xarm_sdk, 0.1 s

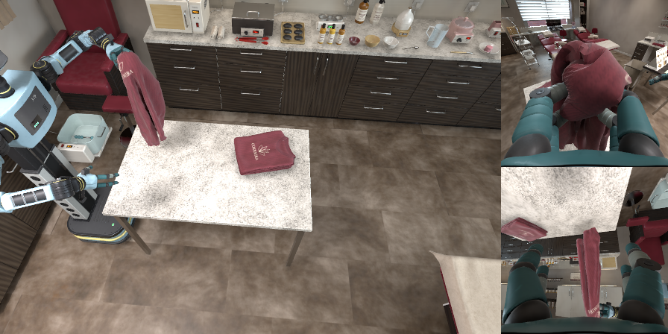R 510 -270 415, 16 73 -67, -98 21 0, 112, tips 19 -66 131, 19 66 131, -19 66 131, -19 -66 131. L 558 211 642, 79 -55 -26, -57 -82 0, 4, tips 18 11 129, 19 -10 129, -19 -9 129, -19 9 128. Base. Camera 1212 -928 1540, -4 56 -83, 100 8 1
right.set_servo_cartesian([509.7, -269.9, 415.4, 179.8, 48.0, -102.4])
right.set_gripper_position(850)
right.move_thumb(18.6, -65.9, 131.1)
right.move_index(18.6, 65.7, 131.2)
right.move_middle(-18.6, 65.8, 131.2)
right.move_ring(-18.6, -65.8, 131.2)
left.set_servo_cartesian([558.5, 211.3, 641.6, -179.7, -74.9, -35.3])
left.set_gripper_position(32)
left.move_thumb(18.3, 10.7, 128.7)
left.move_index(18.6, -9.8, 129.0)
left.move_middle(-18.6, -9.4, 129.0)
left.move_ring(-18.6, 8.7, 128.4)
base.move(0.0, 0.0, 0.0)

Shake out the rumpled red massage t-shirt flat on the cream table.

right.set_servo_cartesian([510.1, -269.7, 435.5, 179.7, 48.0, -102.5])
right.move_thumb(18.6, -65.8, 131.2)
right.move_middle(-18.6, 65.7, 131.2)
right.move_ring(-18.6, -65.7, 131.2)
left.set_servo_cartesian([558.6, 211.6, 661.3, -180.0, -74.9, -35.0])
left.set_gripper_position(0)
left.move_thumb(18.5, -6.4, 120.1)
left.move_index(18.6, 16.5, 113.6)
left.move_middle(-18.6, 17.0, 112.7)
left.move_ring(-18.6, -16.7, 112.8)
